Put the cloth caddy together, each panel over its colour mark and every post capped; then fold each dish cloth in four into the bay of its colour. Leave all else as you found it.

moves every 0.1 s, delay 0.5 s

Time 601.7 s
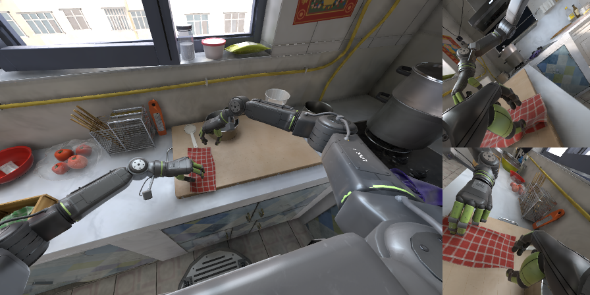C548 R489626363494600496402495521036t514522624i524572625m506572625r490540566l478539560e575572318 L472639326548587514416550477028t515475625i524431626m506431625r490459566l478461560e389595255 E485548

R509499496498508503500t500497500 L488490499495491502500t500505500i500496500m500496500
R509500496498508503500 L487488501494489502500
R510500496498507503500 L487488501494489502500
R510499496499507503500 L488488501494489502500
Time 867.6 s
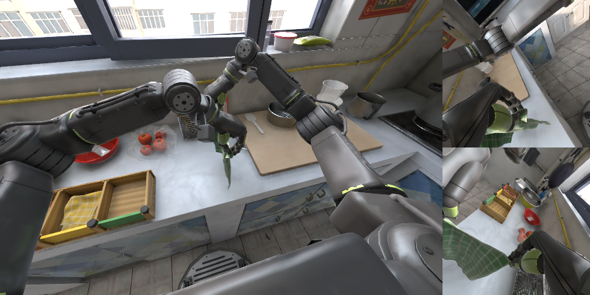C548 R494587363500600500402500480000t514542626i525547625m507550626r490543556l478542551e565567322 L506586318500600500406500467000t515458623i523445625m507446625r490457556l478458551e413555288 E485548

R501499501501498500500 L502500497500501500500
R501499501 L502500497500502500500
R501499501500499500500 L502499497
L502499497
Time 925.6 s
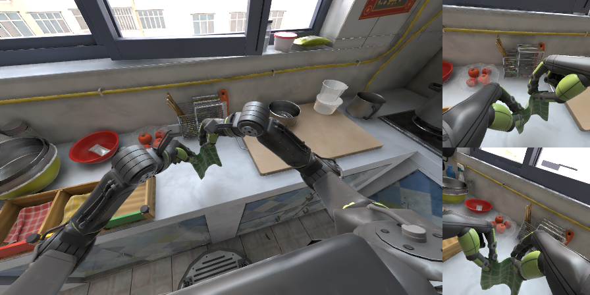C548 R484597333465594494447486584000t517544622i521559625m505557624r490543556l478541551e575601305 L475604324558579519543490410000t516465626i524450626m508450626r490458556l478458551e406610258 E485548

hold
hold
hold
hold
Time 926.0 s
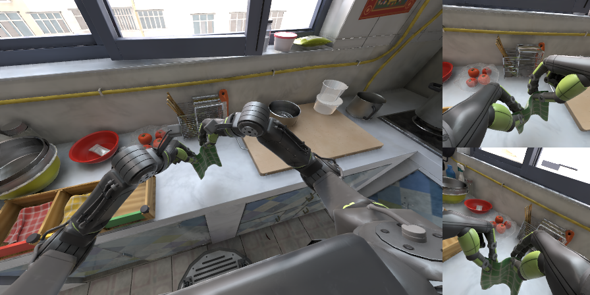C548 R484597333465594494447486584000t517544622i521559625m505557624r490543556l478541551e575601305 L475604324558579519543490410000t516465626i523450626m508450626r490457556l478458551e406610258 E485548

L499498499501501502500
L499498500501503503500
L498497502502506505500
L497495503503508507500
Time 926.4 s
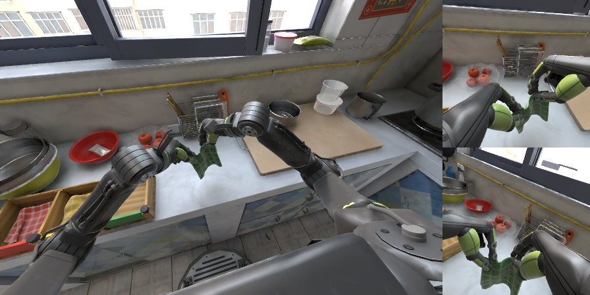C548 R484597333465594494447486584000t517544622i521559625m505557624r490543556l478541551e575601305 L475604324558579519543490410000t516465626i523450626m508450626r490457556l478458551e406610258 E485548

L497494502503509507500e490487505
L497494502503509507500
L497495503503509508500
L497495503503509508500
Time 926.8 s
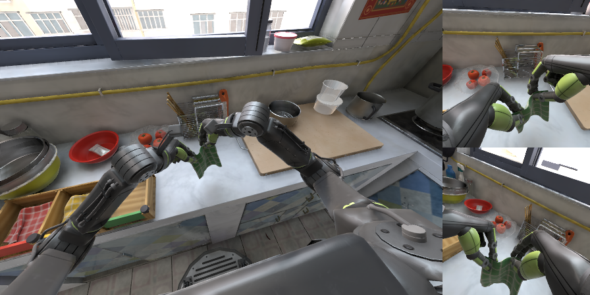C548 R484597333465594494447486584000t517544622i521559625m505557624r490543556l478541551e575601305 L474604324555581518540493408000t516465626i523450626m508450626r490457556l478458551e405608259 E485548

L497494503504510508500
L498494503503510507500
L498495503503509507500
L498495503503509507500
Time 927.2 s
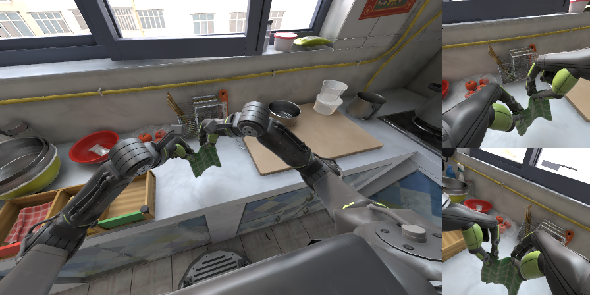C548 R484598333465594494447486584000t517544621i521559625m505557624r490543556l478541551e575601305 L472602326547587514526502403000t516465626i523450626m508450626r490457556l478458551e402603261 E485548

L498495502503509508500
L498495502503508507500
L498495502503506505500
L498497501502505504500
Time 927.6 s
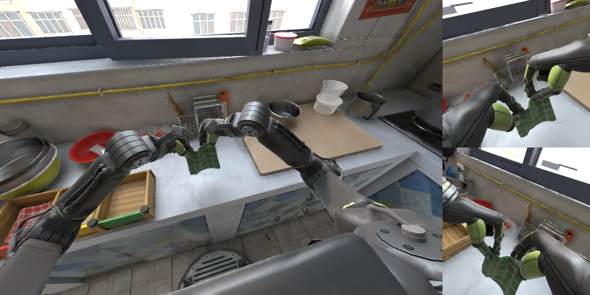C548 R484598333465594494447486584000t517544621i521559625m505557624r490543556l478541551e575601305 L471600328539591512511508401000t516465626i523450625m508450626r490457556l478458551e400599263 E485548

L499498500
hold
hold
hold
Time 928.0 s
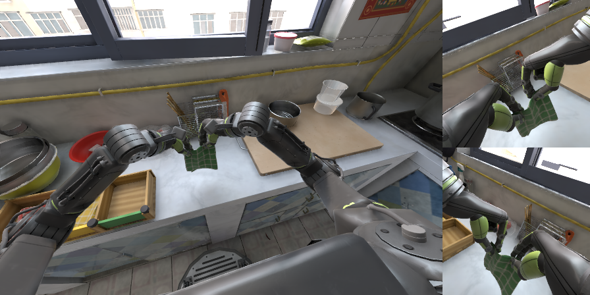C548 R484598333465594494447486584000t517544621i521559625m505557624r490543556l478541551e575601305 L470599329532594512501512401000t516465626i523450625m508450626r490457556l478458551e398596265 E485548

hold
hold
hold
hold
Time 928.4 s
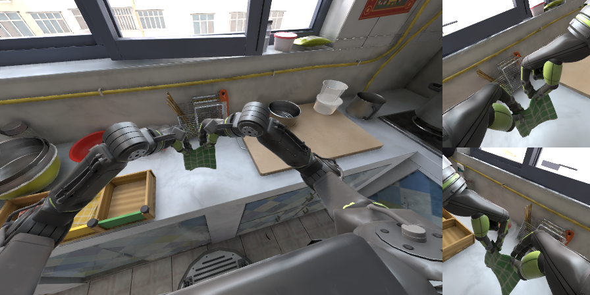C548 R484598333465594494447486584000t517544621i521559625m505557624r490543556l478541551e575601305 L470599329530595512498513401000t516465626i523450626m508450626r490457556l478458551e398595265 E485548

hold
hold
hold
hold
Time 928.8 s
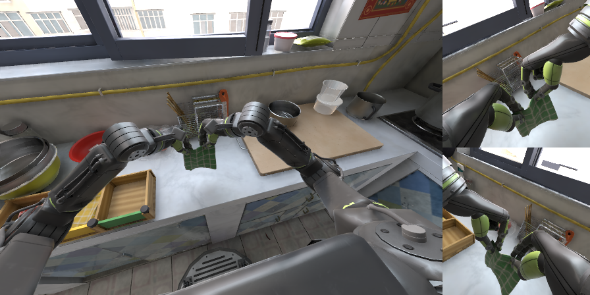C548 R484597333465594494447486584000t517544621i521559625m505557624r490543556l478541551e575601305 L470599329530595512498513401000t516465626i523450625m508450626r490457556l478458551e398595265 E485548

hold
hold
hold
hold
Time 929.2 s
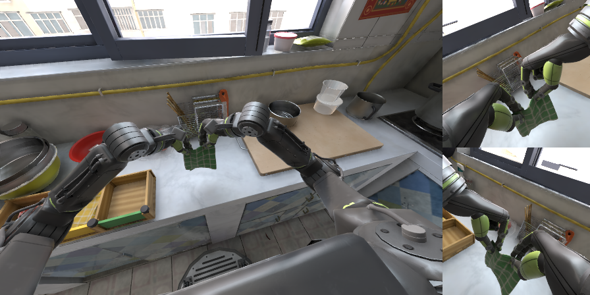C548 R484598333465594494447486584000t517544621i521559625m505557624r490543556l478541551e575601305 L470599329530595512498513401000t516465626i523450625m508450626r490457556l478458551e398595265 E485548

hold
B499502500
B495509500
B490519500
B486529500
B481538500
B477545500
B474551500
B472556500
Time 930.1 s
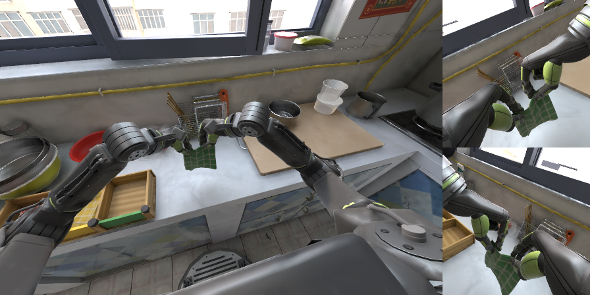C549 R484598333465593493447486584000t517544621i521559625m505557624r490543556l478541551e573601302 L469599329530595511498512401000t516465626i523450626m508450626r490457556l478458551e395595262 E485548

B470559500
B470560500
B470559500
B472557500
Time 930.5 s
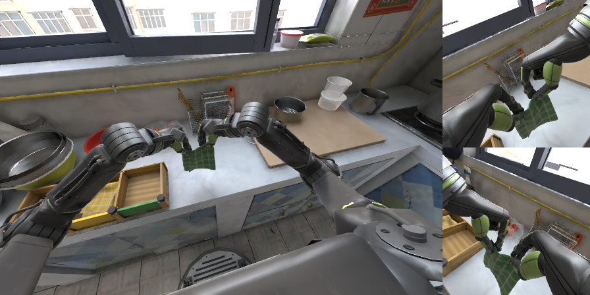C548 R484597333465594494447486584000t517544621i521559625m505557624r490543556l478541551e572601303 L469599329530595512498513401000t516465626i523450625m508450626r490457556l478458551e395595262 E485548

B474552500
B476547500
B480540500
B484532500
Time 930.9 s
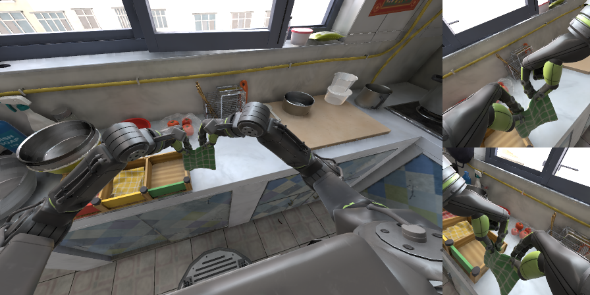C548 R485597333465594494447486584000t517544621i521559625m505557624r490543556l478541551e576601305 L470599329530595512498513401000t516465626i523450625m508450626r490457556l478458551e398595265 E485548

B489522500
B493512500
hold
hold
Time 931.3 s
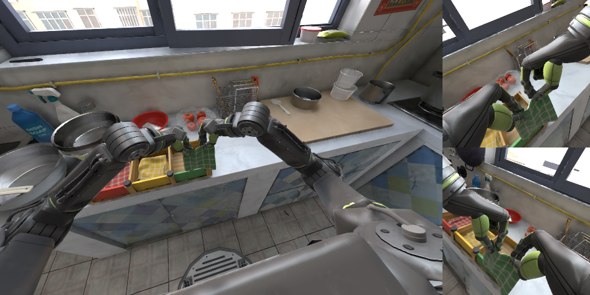C548 R485598333466594494447486584000t517544621i521559625m505557624r490543556l478541551e574601304 L470599329530595512498513401000t516465626i523450625m508450626r490457556l478458551e397595264 E485548

hold
hold
hold
hold
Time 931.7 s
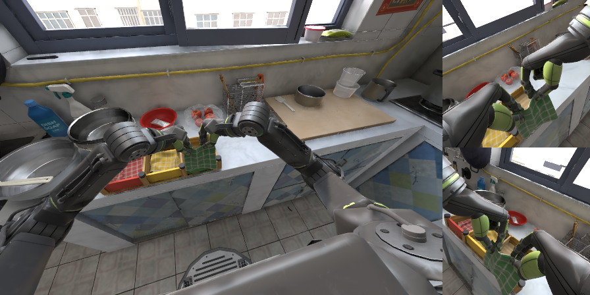C548 R485598334466594494447486584000t517544621i521559625m505557624r490543556l478541551e577601305 L470599330531594512498513401000t516465626i523450626m508450626r490457556l478458551e399595266 E485548

hold
hold
R501503499 L501502499
R500506498t502524488i500482493 L502506497t502466485m497514491
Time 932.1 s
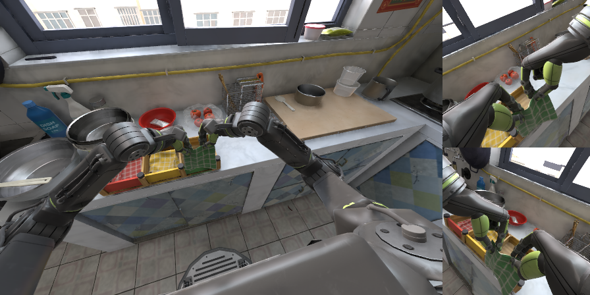C548 R484598333465594494447486584000t517544621i521559625m505557624r490543556l478541551e575601305 L470599329530595512498513401000t516465626i523450625m508450626r490457556l478458551e398595265 E485548

R500511496t502523489i500483494m500488494 L502512496i495517493
R500515495t501522489 L502516496m497515491
R501518496 L501518496
R500519498t500522489m500488494 L501518497
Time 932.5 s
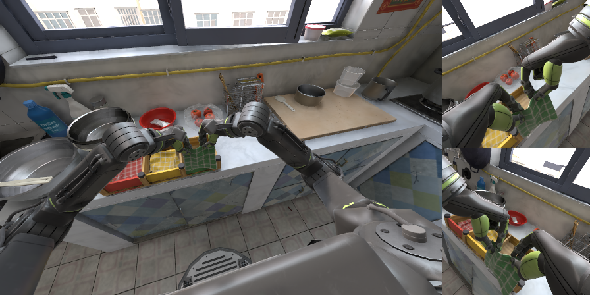C548 R484598333465594494447486584000t517544621i521559625m505557624r490543556l478541551e576601305 L470599329530595512498513401000t516465626i523450625m508450626r490457556l478458551e398595265 E485548

R500519499i497484494 L500518498
R499519500t500522490 L499518500
R499518501 L498518502
R499517502 L499518502
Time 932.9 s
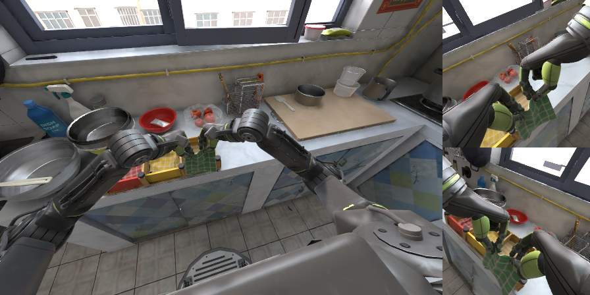C548 R485604332465594494447486584000t519543622i524558626m506557624r490543556l478541551e578605301 L471606328530595512498513401000t516465626i525451625m507450626r490457556l478458551e398599262 E485548

R500514502m499488494 L499514502
R500509501 L499509501
R500504500 L500504500
L500501499
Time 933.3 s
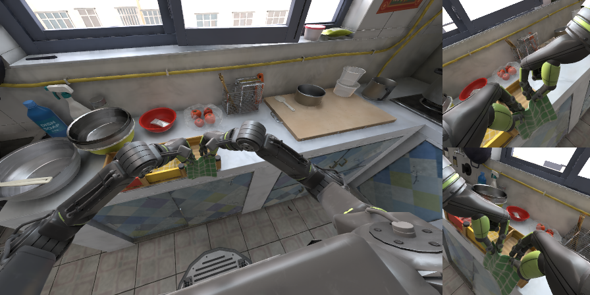C548 R484612332465594494447486584000t519543622i525558626m506557624r490543556l478541551e579608297 L470613328530595512498513401000t516465626i525451625m507450626r490457556l478458551e398603258 E485548

hold
hold
hold
hold
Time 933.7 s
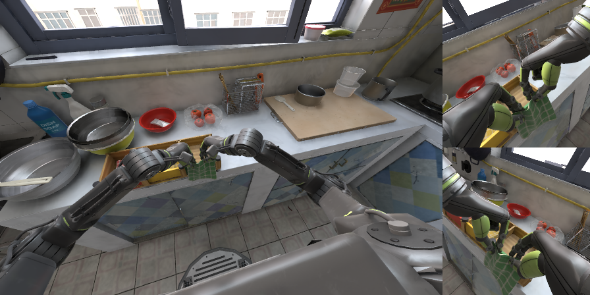C548 R484618333465594494447486584000t519543623i525558626m506557625r490543556l478541551e580609295 L470619329530595512498513401000t516465626i525451625m507450626r490457556l478458551e398605256 E485548

hold
hold
hold
hold
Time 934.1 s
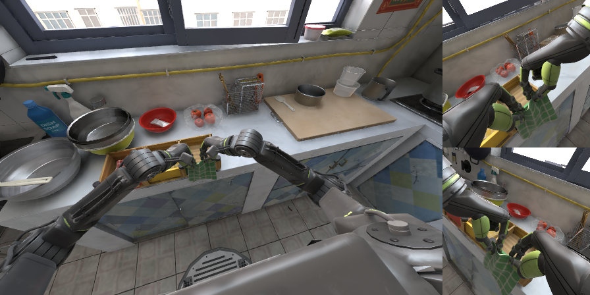C548 R484618333465594494447486584000t519543623i525558626m506557625r490543556l478541551e580610295 L470619329530595512498513401000t516465626i525451625m507450626r490457556l478458551e398605256 E485548

hold
hold
hold
hold
